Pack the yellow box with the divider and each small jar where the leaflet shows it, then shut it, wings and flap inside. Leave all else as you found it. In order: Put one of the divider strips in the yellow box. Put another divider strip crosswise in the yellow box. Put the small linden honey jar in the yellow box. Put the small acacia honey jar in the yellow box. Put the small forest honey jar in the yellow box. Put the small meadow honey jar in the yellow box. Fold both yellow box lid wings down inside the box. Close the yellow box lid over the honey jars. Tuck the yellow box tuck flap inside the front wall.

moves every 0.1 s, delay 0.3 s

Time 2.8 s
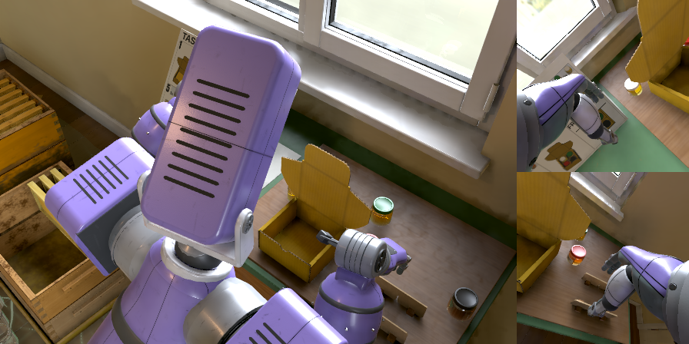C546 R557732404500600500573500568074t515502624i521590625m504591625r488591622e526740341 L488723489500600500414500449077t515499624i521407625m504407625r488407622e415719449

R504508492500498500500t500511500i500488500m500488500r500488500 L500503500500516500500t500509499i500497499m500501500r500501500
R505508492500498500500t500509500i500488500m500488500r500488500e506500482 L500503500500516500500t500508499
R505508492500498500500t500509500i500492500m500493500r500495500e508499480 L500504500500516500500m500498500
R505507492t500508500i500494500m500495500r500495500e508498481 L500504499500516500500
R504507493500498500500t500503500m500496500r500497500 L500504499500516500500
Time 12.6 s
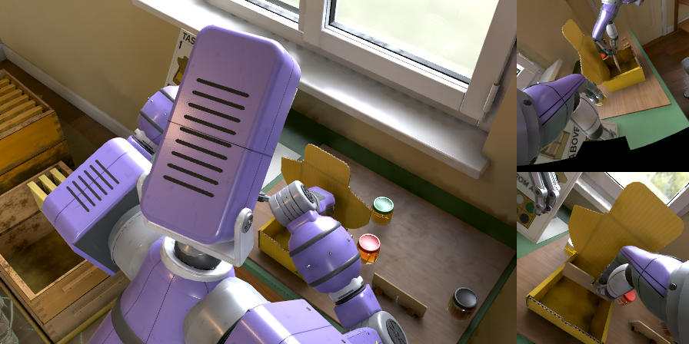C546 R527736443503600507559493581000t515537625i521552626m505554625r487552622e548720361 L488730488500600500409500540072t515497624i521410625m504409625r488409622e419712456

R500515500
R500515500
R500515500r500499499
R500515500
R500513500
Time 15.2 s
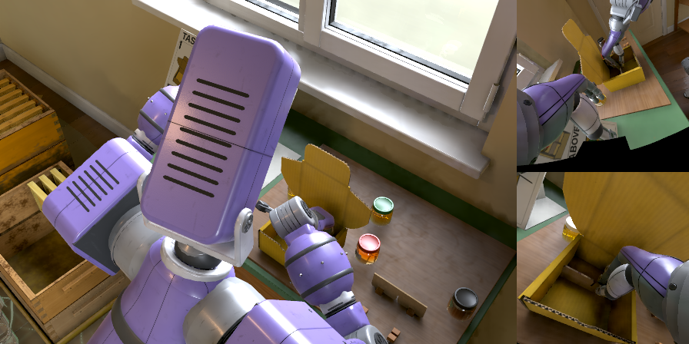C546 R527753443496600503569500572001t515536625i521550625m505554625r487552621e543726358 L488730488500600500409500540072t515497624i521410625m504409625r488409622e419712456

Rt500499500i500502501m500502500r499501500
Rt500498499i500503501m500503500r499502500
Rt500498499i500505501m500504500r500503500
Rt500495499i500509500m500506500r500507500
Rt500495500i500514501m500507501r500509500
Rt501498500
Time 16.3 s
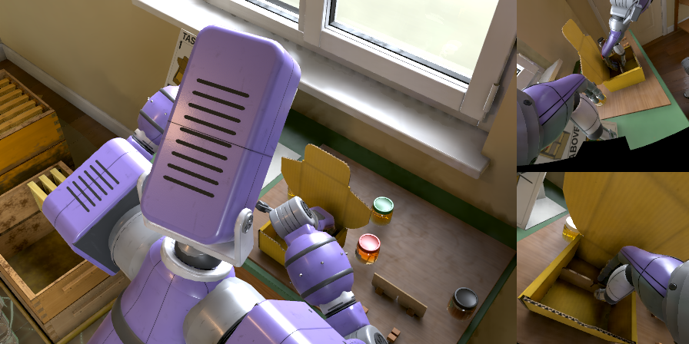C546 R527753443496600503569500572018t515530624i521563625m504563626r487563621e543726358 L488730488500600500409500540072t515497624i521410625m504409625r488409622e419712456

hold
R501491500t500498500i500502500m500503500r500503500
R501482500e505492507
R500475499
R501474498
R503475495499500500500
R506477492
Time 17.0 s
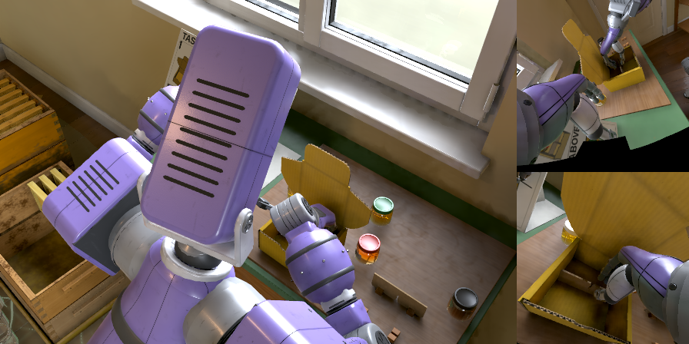C546 R528748443496600503569500572022t515529624i521565625m504566626r487566621e545723360 L488730488500600500409500540072t515497624i521410625m504409625r488409622e419712456

R510485488498500498500
R514493486497499497500e518490493
R518497483497499496500e528483489
R522499480497499496500e531481484
R526500477496499497500
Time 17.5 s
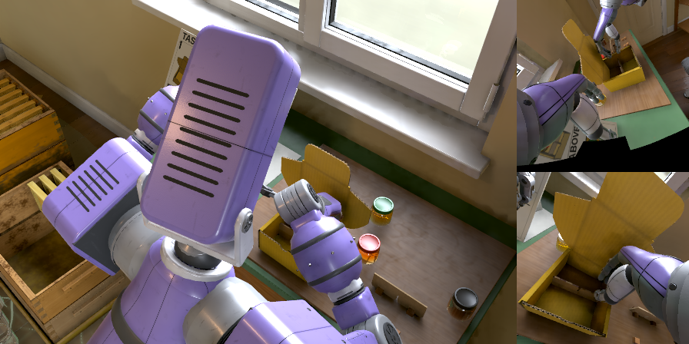C546 R531737439498600501569501572023t515528624i521566625m504566626r487566621e549720360 L488730488500600500409500540072t515497624i521410625m504409625r488409622e419712456

R529499475496499497500e521490475
R530499475496499496500
R531499475496498496500
R530500476496499496500
R530500477497499497500
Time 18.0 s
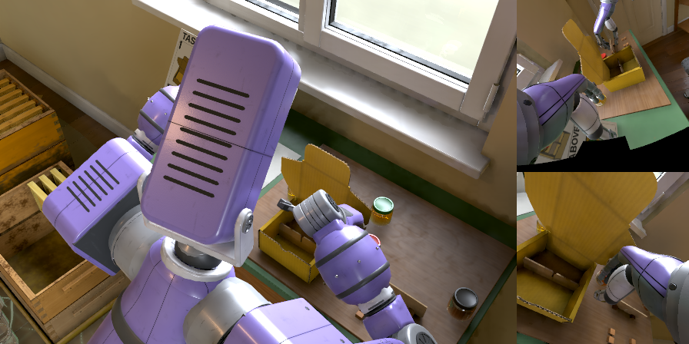C546 R544736427505600495568500573023t515528624i521566625m504566626r487566621e562713348 L488730488500600500409500540072t515497624i521410625m504409625r488409622e419712456

R531501479498499497500
R534502479498500498500e513490470
R535502479498500498500
R535503481498500498500
R531505484
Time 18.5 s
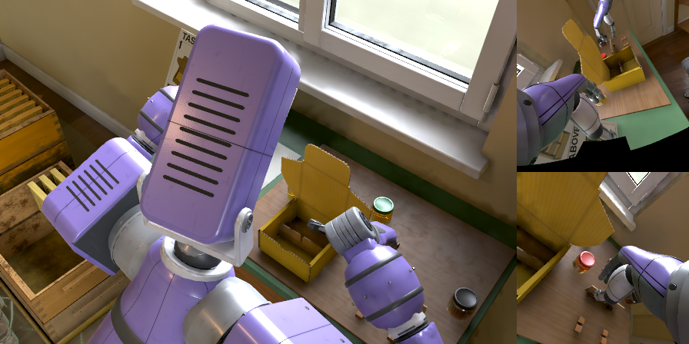C546 R561736415512599490566500575023t515528624i521566625m504566626r487566621e569709332 L488730488500600500409500540072t515497624i521410625m504409625r488409622e419712456

R527506488499501498500
R518507492498500498500
R511508495
R505513498499500499500
R502518499
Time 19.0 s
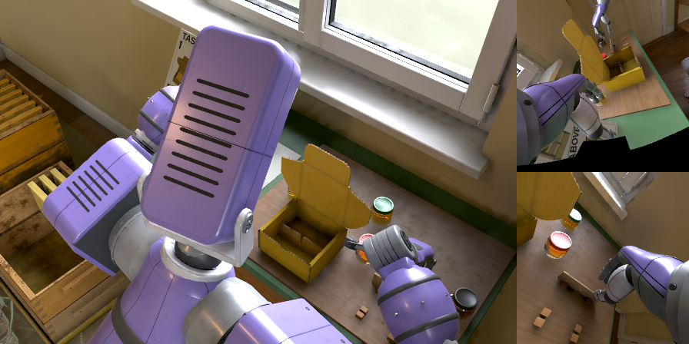C546 R577739406515598487567500575023t515528624i521566625m504566626r487566621e572706321 L488730488500600500409500540072t515497624i521410625m504409625r488409622e419712456

R500513500
R499505500
hold
hold
R500505500
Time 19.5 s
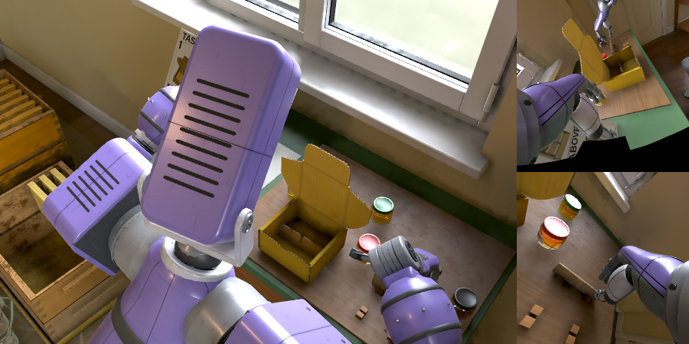C546 R579745405516598486566500575023t515528624i521566625m504566626r487566621e571708320 L488730488500600500409500540072t515497624i521410625m504409625r488409622e419712456

R500511500
R500515499
R500516499
R500515499
R500512500
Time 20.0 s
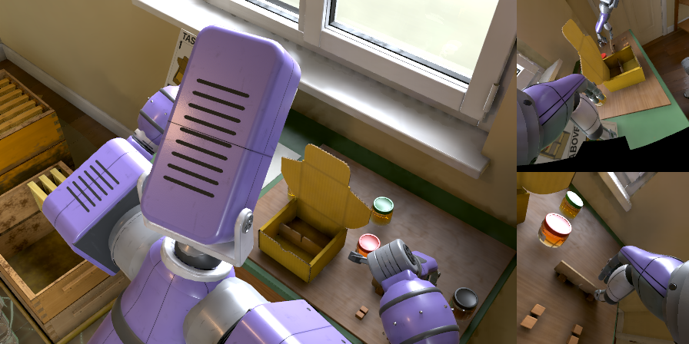C546 R579749405516598486566500575023t515528624i521566625m504566626r487566621e570709319 L488730488500600500409500540072t515497624i521410625m504409625r488409622e419712456

R500507500
hold
hold
Rt500504500i500498500m500497500r500497500
Rt500506500i500496500m500494500r500495500
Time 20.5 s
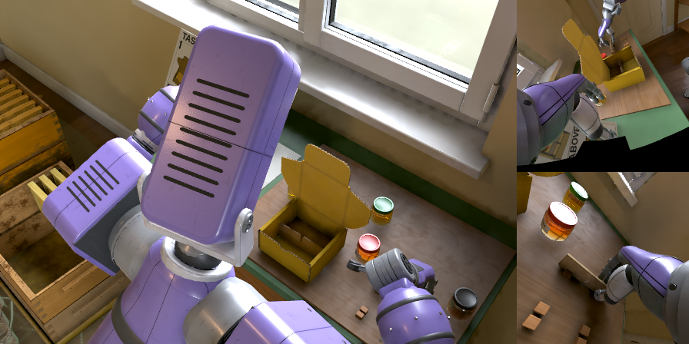C546 R579754405516598486566500575023t515528624i521566625m504566626r487566621e569711318 L488730488500600500409500540072t515497624i521410625m504409625r488409622e419712456

hold
Rt500505500i500496500m500494500r500495500
Rt500504500i500496500m500494500r500495500
R500501500t500504500i500496500m500494500r500495500
Rt500505500i500495500m500494499r500495500
Rt500505500i500495500m500494499r500495500
Rt500505500i500495500r500495500
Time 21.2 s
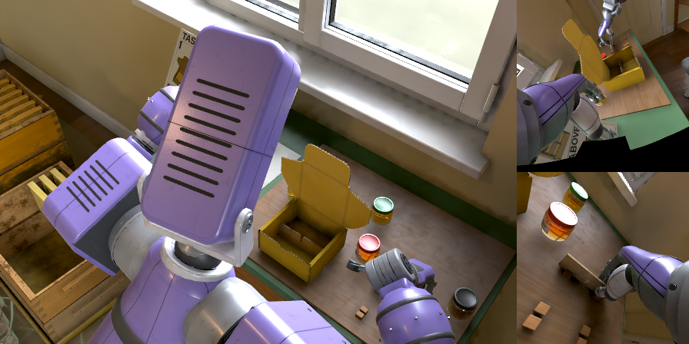C546 R579754405516598486566500575008t515536625i521560625m504557626r487559622e569711318 L488730488500600500409500540072t515497624i521410625m504409625r488409622e419712456

Rt500500499i500495500m499500500r500496500
Rt500505498i500499499m500499499r501495500
R500500500t501511496i500497498m500497498r501498499
Rt501517495i500495498m500495498r501498499
Rt502518494i500494498r500497499
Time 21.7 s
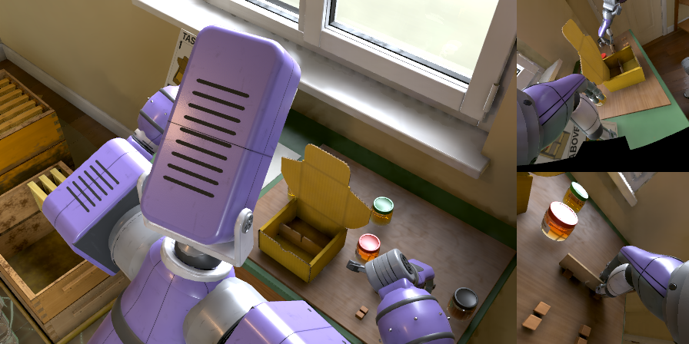C546 R579754405516598486566500575001t515537625i521553626m504553626r487553622e569711318 L488730488500600500409500540072t515497624i521410625m504409625r488409622e419712456

Rr500497499
R500499500
R500494500m501495497r501495498
R501489500r501496498
R501485501
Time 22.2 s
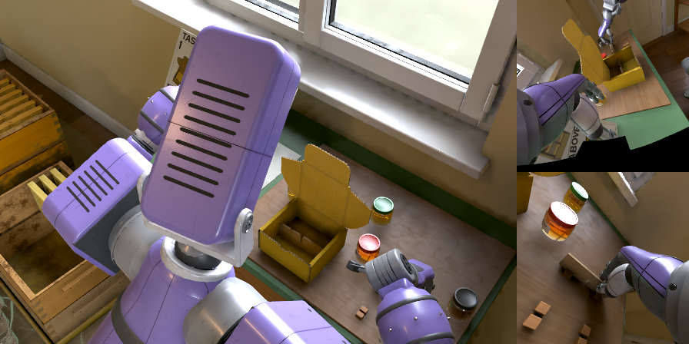C546 R579754405516598486566500575000t515540625i521553625m503553626r487553623e569711318 L488730488500600500409500540072t515497624i521410625m504409625r488409622e419712456

R500483501
R499483500
R498483499i499492496m500496498r500499500
R497483499
R496484499
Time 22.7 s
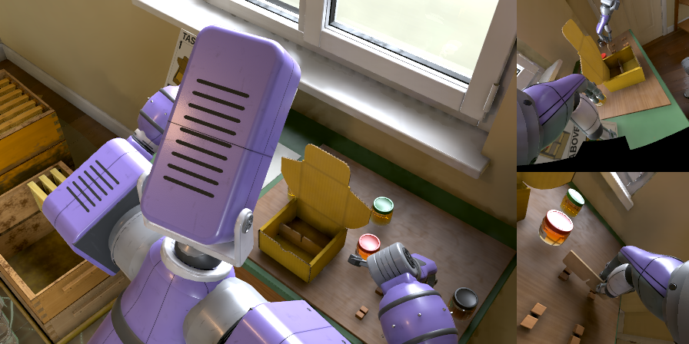C546 R579747405516598486566500575000t516540625i521554625m504552625r488550621e570709319 L488730488500600500409500540072t515497624i521410625m504409625r488409622e419712456

R496484500
R496488500
R497493500
Rt500515494r500498499
hold
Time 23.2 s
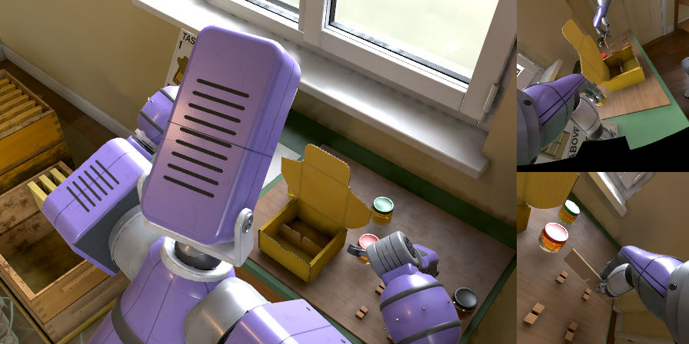C546 R578739404516598486566500575000t516541624i521555625m504552625r487550622e572707321 L488730488500600500409500540072t515497624i521410625m504409625r488409622e419712456

R501500500
hold
hold
R498498500500496500500
R495496501500492501500
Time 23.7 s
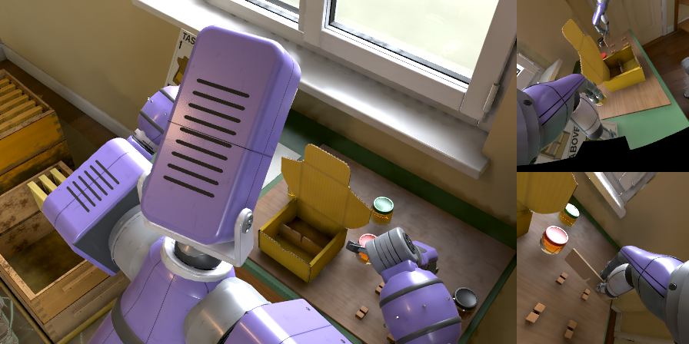C546 R577738404516598486566500575000t516541624i521555625m504552625r487550621e572707321 L488730488500600500409500540072t515497624i521410625m504409625r488409622e419712456

R493495502501490501500
R493494502501489501500
R493495502500488501500
R493495502500488501500
R492495503501488502500
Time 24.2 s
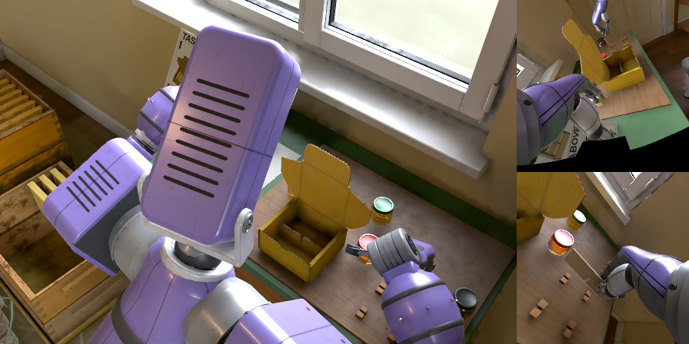C546 R575736405516598489556500583000t516541624i521555625m504552625r487550621e572705319 L488730488500600500409500540072t515497624i521410625m504409625r488409622e419712456

R491495503501487502500t499514495
R490496504500486501500
R489498505500486501500e503494498
R489499506500486501500
R489498506500485501500
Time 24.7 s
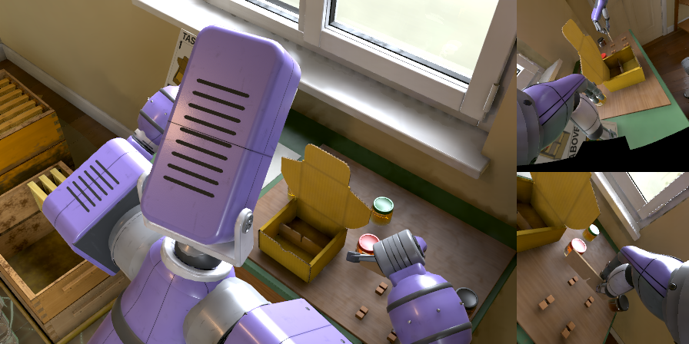C546 R570733407517598493535501594000t516541624i521555625m504552625r487550621e573703317 L488730488500600500409500540072t515497624i521410625m504409625r488409622e419712456

R488498506500485501500
R487499507500485500500
R486499508501485500500
R485499509501484500500
R485499509500484500500
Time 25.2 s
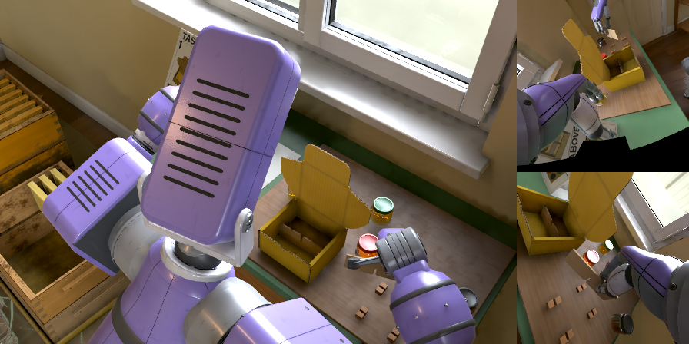C546 R564732410517598497508501600000t516541624i521555625m504552625r487550621e574701317 L488730488500600500409500541072t515497624i521410625m504409625r488409622e419712456

R484499510500484500500
R485499511500484501500
R484499512500484501500
R484500513500484500500
R484500514500484500500
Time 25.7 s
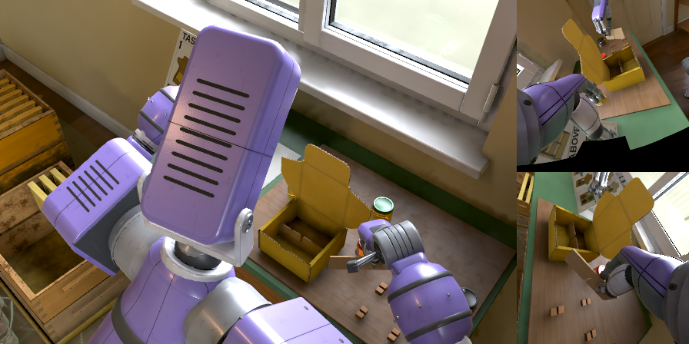C546 R556732416517599503478501598000t516541624i521555625m504552625r487550621e575701322 L488730488500600500409500540072t515497624i521410625m504409625r488409622e419712456

R485500515500485500500
R485500515500485500500
R484501515500485500500
R483500516500484500500
R483500517500485500500
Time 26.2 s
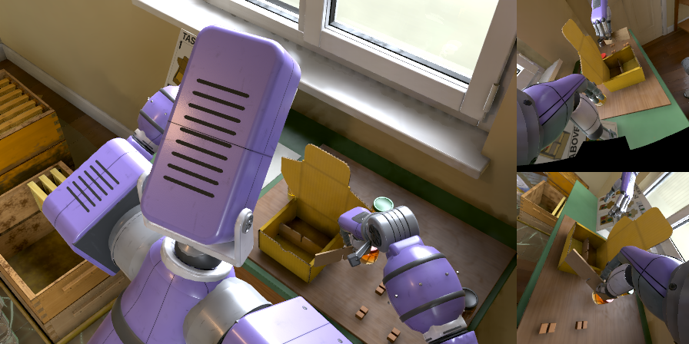C546 R547732424515599508451501587000t516541624i521555625m504552625r487550621e574701331 L488730488500600500409500540072t515497624i521410625m504409625r488409622e419712456

R483501518500486501500
R483502518500486500500
R484502518500487500500
R483502519501488500500
R484501520501490500500e492496524
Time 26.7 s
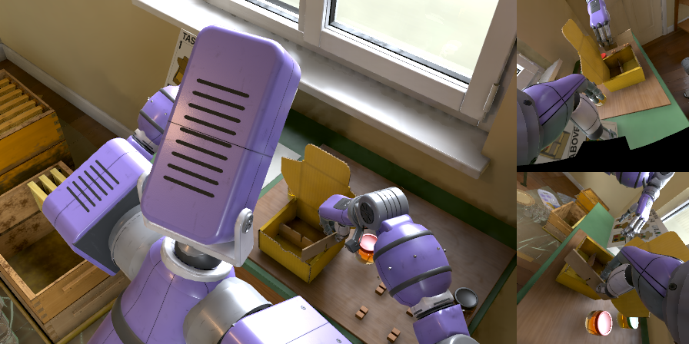C546 R538732433513599511429501571000t516541624i521555625m504552625r487550621e572701344 L488730488500600500409500540072t515497624i521410625m504409625r488409622e419712456

R485502521500491500500
R487503522500492500500
R487505522500492500500
R489505520500494500500
R493503512501497500500
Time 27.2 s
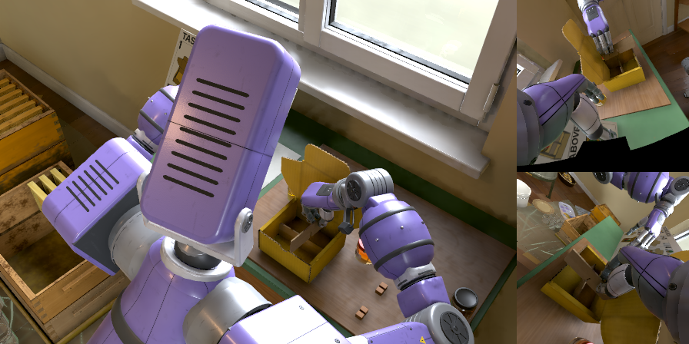C546 R530733444510599513417501556000t516541624i521555625m504552625r487550621e567700357 L488730488500600500409500540072t515497624i521410625m504409625r488409622e419712456

R497501504501499500500
hold
R500500500
hold
R502500501
